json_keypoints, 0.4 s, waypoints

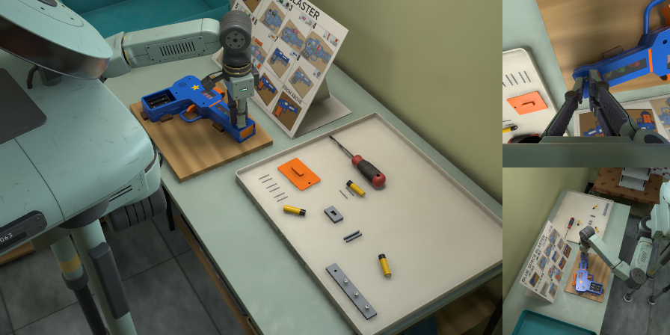R 601 152 76, 0 0 -100, 35 94 0, 8. Base. Camera -41 -734 1004, 43 56 -71, 78 -62 -3
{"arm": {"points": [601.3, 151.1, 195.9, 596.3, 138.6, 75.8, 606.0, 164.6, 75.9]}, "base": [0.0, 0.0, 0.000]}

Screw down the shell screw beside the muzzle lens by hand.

{"arm": {"points": [601.4, 151.0, 195.9, 597.3, 142.2, 75.9, 605.1, 160.6, 75.9]}, "base": [0.4, 0.4, 0.001]}
